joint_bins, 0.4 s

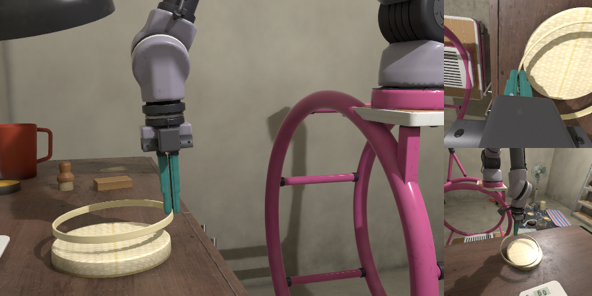R joints 82 50 -2 108 -3 29 -94, 285 -617 67, 0 6 -100, 0 -100 -6, 2. Camera 1027 -731 275, -96 26 -15, 26 97 0

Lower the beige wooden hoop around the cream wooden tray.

120 131 128 124 129 129 134 0
